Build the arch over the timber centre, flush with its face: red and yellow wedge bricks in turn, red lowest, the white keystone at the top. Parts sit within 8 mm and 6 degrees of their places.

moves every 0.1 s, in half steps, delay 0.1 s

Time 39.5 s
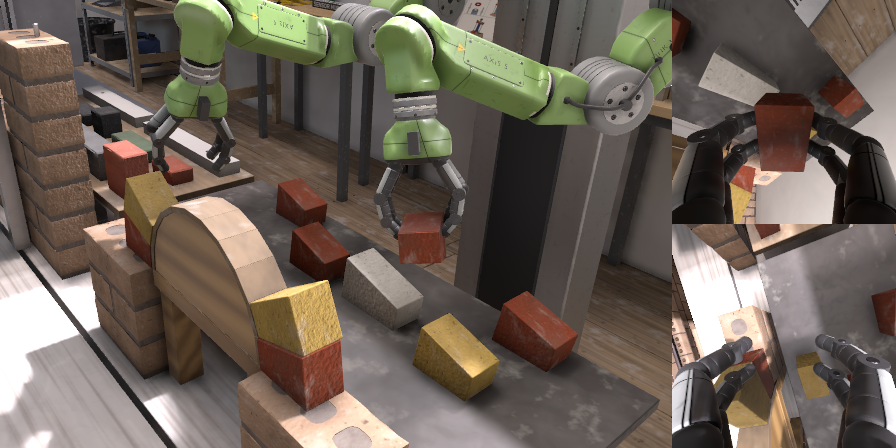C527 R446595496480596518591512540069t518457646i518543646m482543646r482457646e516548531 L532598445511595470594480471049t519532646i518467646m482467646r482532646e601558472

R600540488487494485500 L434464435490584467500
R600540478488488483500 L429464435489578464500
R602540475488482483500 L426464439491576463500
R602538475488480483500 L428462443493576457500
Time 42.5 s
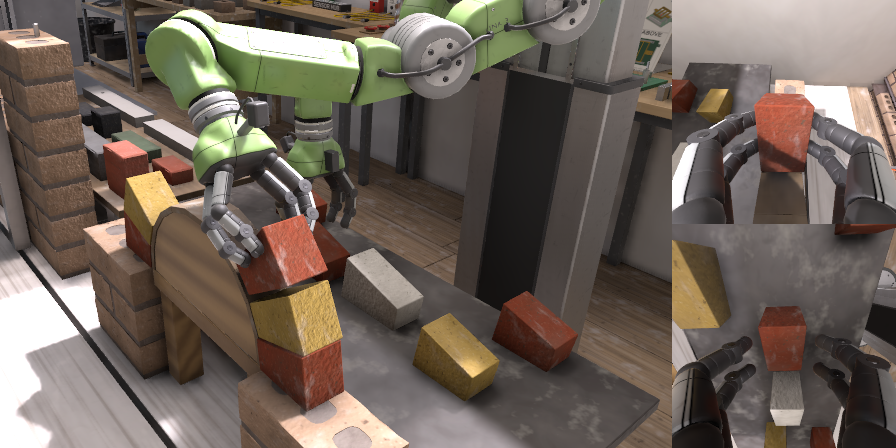C527 R497619484505600493578500562069t518457646i518543646m482543646r482457646e540561551 L484586406543573447422500437049t519532646i518467646m482467646r482532646e533542457

R506546499 L499504504
R503536500
R503524500 L503498502
R502512501
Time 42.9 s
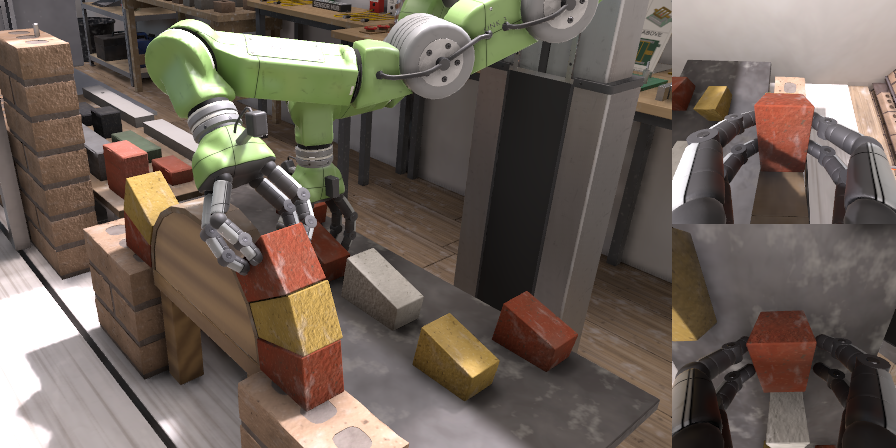C527 R497629484506600493578500562069t518457646i518543646m482543646r482457646e539564551 L484588407543573447422500437049t519532646i518467646m482467646r482532646e533542457

hold
hold
hold
Rt500506500i500494500m500494500r500506500 L502498501502500501500t500484496i500525493m500525493r500476493
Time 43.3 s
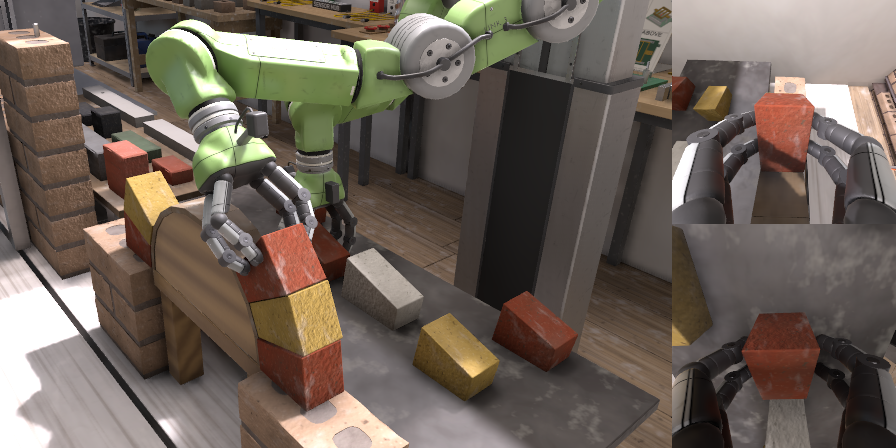C527 R497631484505600493578500562069t518457646i518543646m482543646r482457646e539564551 L484588407543573447422500437049t519532646i518467646m482467646r482532646e533542457

Rt500512500i500488500m500489500r500511500 Lt499500500i500501500m500501500r500499500
Rt500512500i500488500m500488500r500512500 Lt500501500i500499500m500499500r500501500
Rt500503500i500495500m500495500r500505500 Lt500501500i500499500m500499500r500501500
Rt500513497i500481496m500481496r500519496 L503498502t500501500i500499500m500499500r500501500
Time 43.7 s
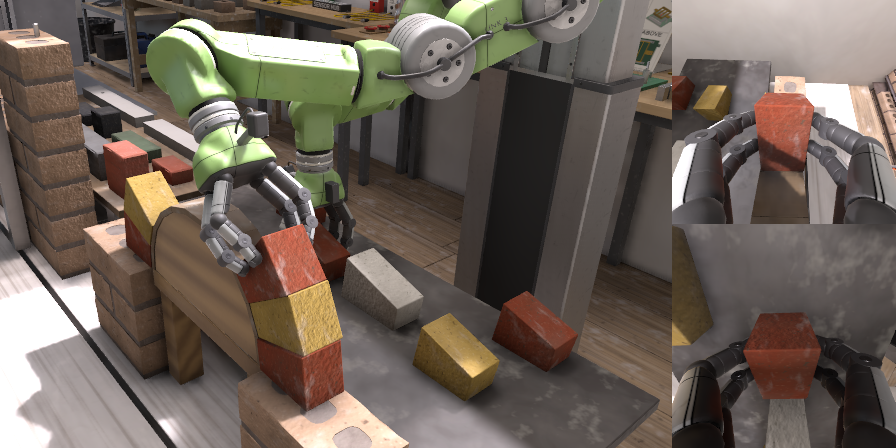C527 R497631484505600493578500562053t518465647i518534646m482535647r482465647e539564551 L484588407542574448422500437054t518534646i518464646m482464646r482534646e533542457

Rt500526492i500463487m500463487r500537487 Lt500502500i500498500m500498500r500502500
Rt500534487i500453478m500453478r500547478 Lt500508500i500492500m500493500r500509500
Rm500455479 Lt500509500i500493500r500509500
Ri500455479 Lt500506500r500506500
Rr500546479
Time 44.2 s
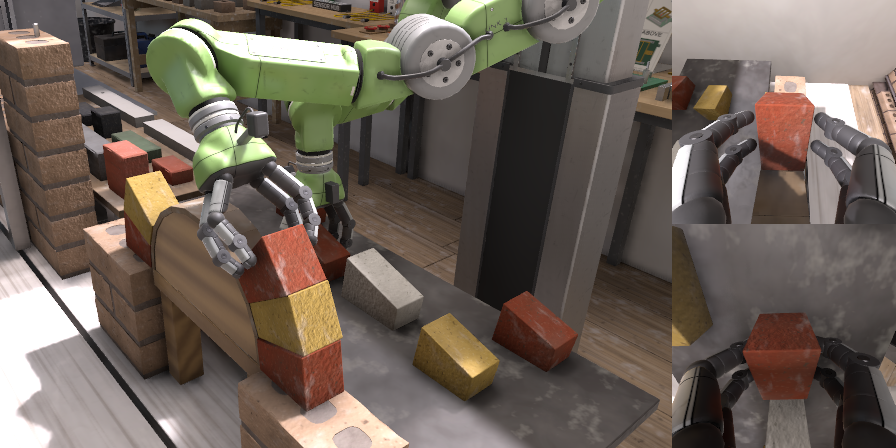C527 R497631484505600493578500562049t518467646i518532646m482532646r482467646e539564551 L484588407542574448422500437069t518542646i518458646m482459646r482542646e533542457

R499488504503500502500 L508494493
R496472509506500505500 L520486480t500500501
R487450513510500510500 L535474464499500502500
R480426520515500514500 L547466448499502502500
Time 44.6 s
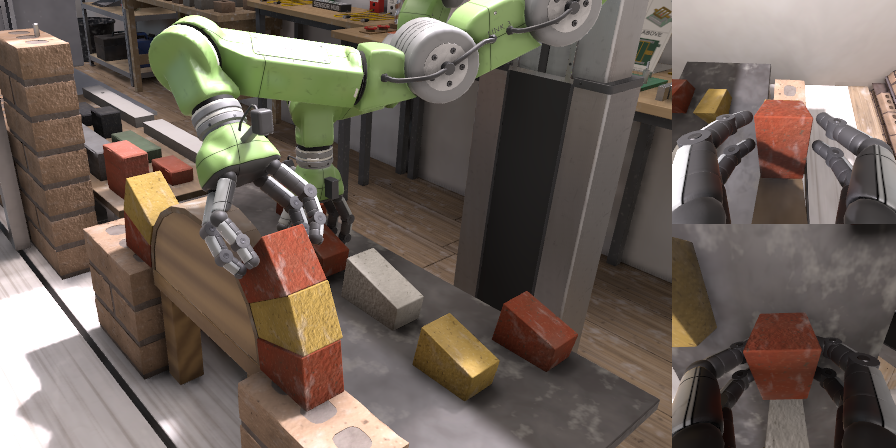C527 R496628486503600496578500562049t518467646i518532646m482532646r482467646e539564551 L486586404542574448422500437070t518543646i518457646m482457646r482543646e534543456

R468416516516502515500 L557464438498500503500
R450418500516506515500 L565470441497500508500
R434426485516508515500 L568488464495496514500
R421430475516510515500 L572514495491492518500
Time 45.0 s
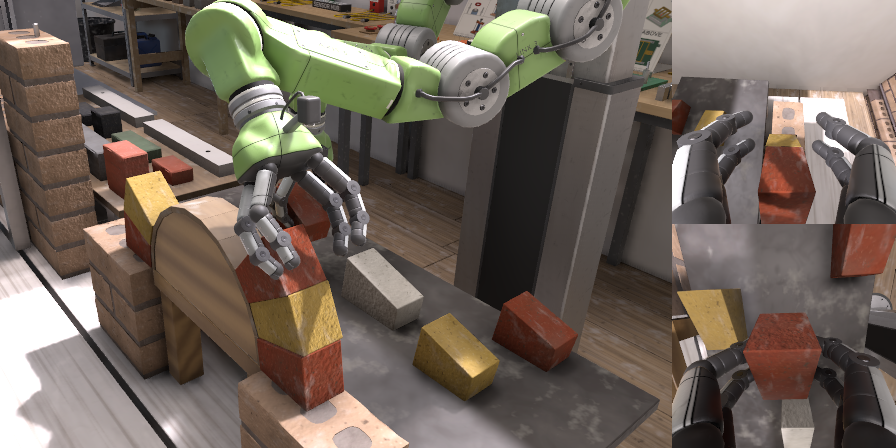C527 R487612488493599508580501560049t518467646i518532646m482532646r482467646e537559548 L498580392538575446422495438070t518543647i518457646m482457646r482543646e543550452

R416432468513510515500 L577532524491490521500
R416430469512510517500 L582540545494492518500
R419430468513508515500 L582548555499494512500
R420430467512506514500 L576558558504494508500
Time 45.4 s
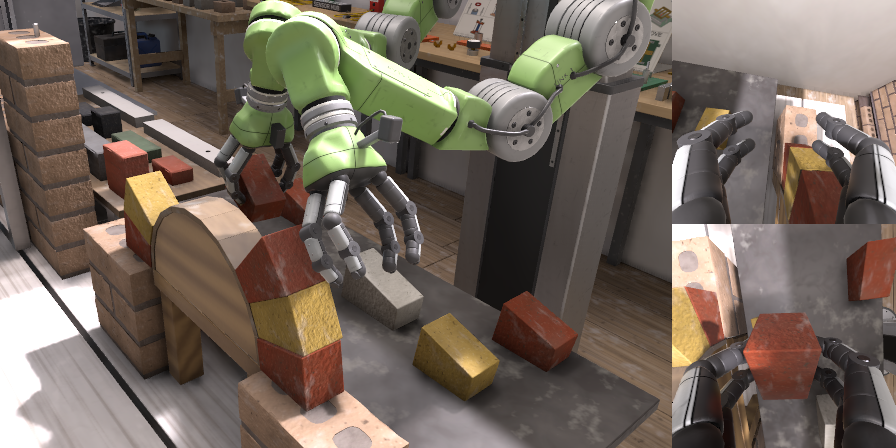C527 R469599482483597519584504555049t518467646i518532646m482532646r482467646e527552534 L514587397530578445427481434070t518543647i518457646m482457646r482543646e561563457

R419432464512502514500 L570566561509496502500
R418438460515496514500 L563568563511500496500
R421454455516492509500 L558566562513506490500
R426474449515488507500 L555562560517510485500
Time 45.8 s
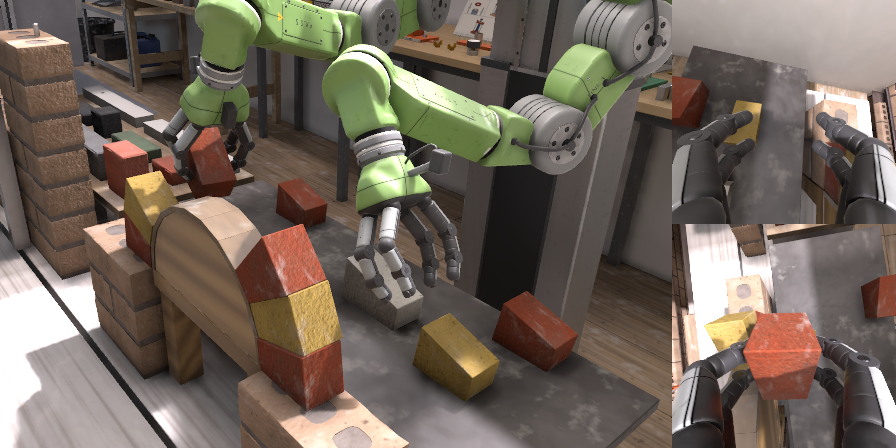C527 R451587475476592530583504555049t518467646i518532646m482532646r482467646e515542519 L529600410529581449428484433070t518543647i518457646m482457646r482543646e579570465

R438492453514488505500 L547554551515510484500
R455500460510488503500 L534542538513508487500
R474502475 L522528524508506489500
R490498490500496503500 L512510511
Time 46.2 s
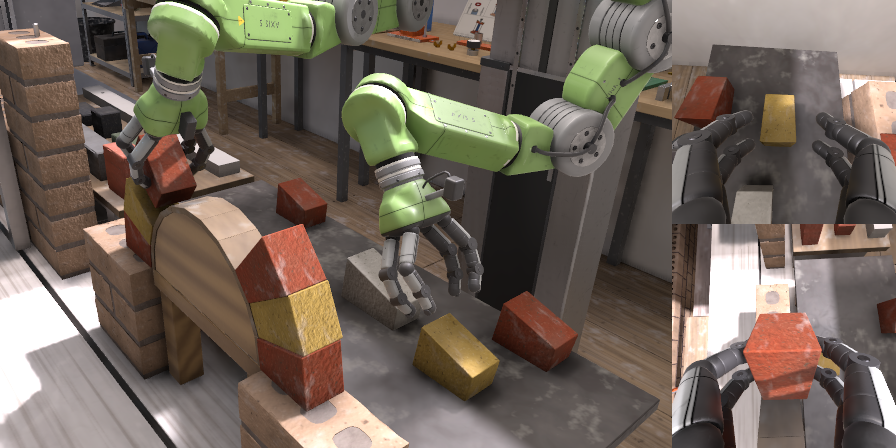C527 R439586466472588537579499561049t518467646i518532646m482532646r482467646e504535505 L537611419534582455422498437070t518543647i518457646m482457646r482543646e589572469

hold
hold
L502500501
R501500498 L503506500
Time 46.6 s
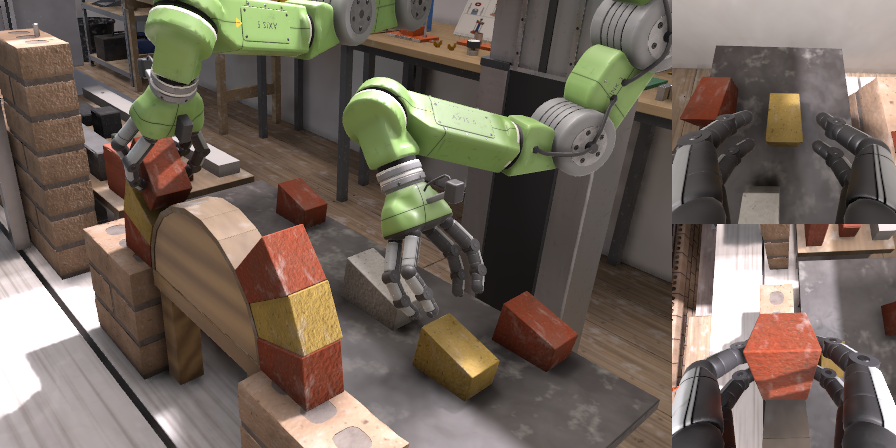C527 R438587465471588537578500562049t518467646i518532646m482532646r482467646e504535503 L538611420535582455422500438070t518543647i518457646m482457646r482543646e590572469

R502510497497498500500 L504516498
R504516495 L505528494
R504514498 L509538492
R504510498 L512544491
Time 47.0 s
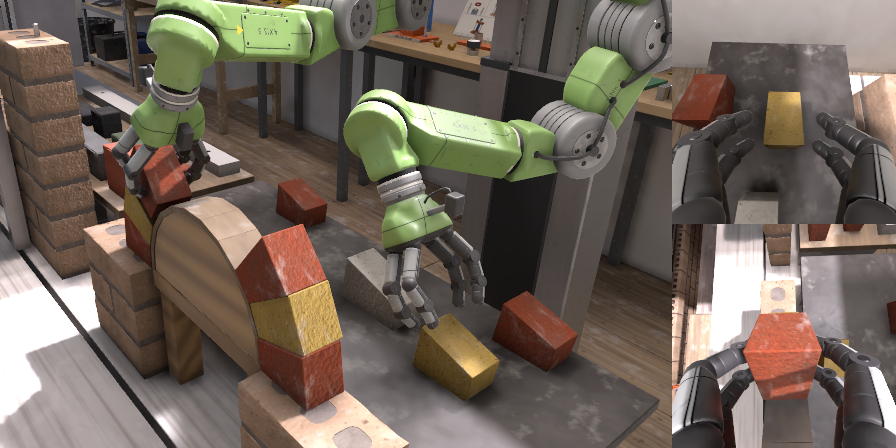C527 R438590464470589536578501563049t518467646i518532646m482532646r482467646e504537504 L539616419536582455422500438070t518543647i518457646m482457646r482543646e590573469

R504506498 L512548491500500500500
R503502500 L510546490
L510540490
L510534493
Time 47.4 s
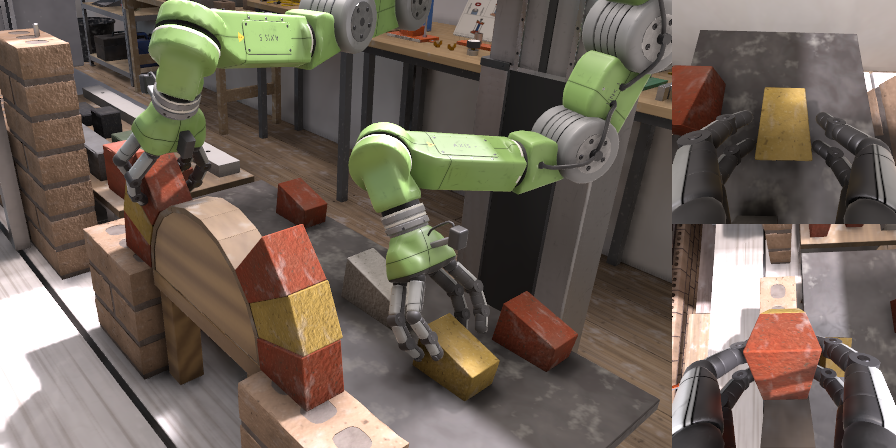C527 R439592464470589536578501563049t518467646i518532646m482532646r482467646e504538503 L541626416536582456422501438070t518543647i518457646m482457646r482543646e591575469

L506526495
L504514498
L503504500
hold
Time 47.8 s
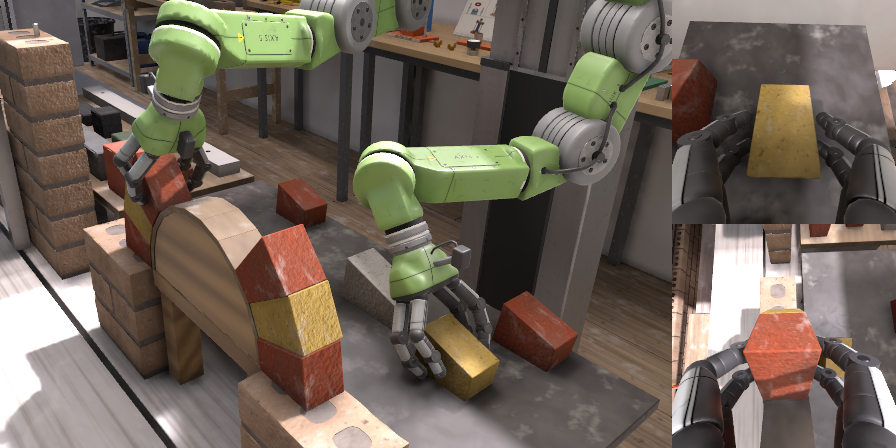C527 R439592464470589536578501563049t518467646i518532646m482532646r482467646e504538503 L542631415536582455422500438070t518543647i518457646m482457646r482543646e592576469

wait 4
R503494502 L502500504
hold
hold
hold
